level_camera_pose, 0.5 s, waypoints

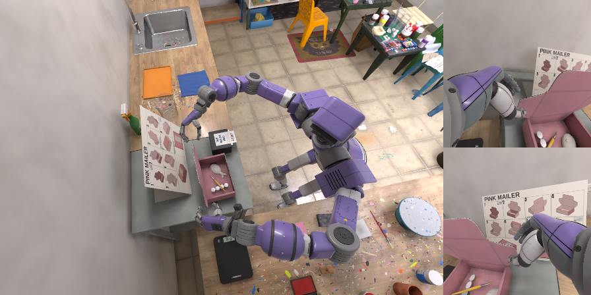R -166 870 491, 12 71 -70, -99 0 -16, 39, tips 15 20 124, 21 74 125, 4 74 125, -12 75 122. L -83 870 163, -23 71 67, 95 0 33, 40, tips 15 -19 124, 21 -74 125, 4 -74 125, -12 -75 122. Base. Camera 1065, -3 89 45, 100 3 0
R458717373512571430401500484039t500500500i500500500m500500500r500500500 L479718291477571567595500533040t500500500i500500500m500500500r500500500 B500500500

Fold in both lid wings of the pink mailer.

R459724366512571430401500484039i500499500r500501500 L477725297476571566594500533040i500499500
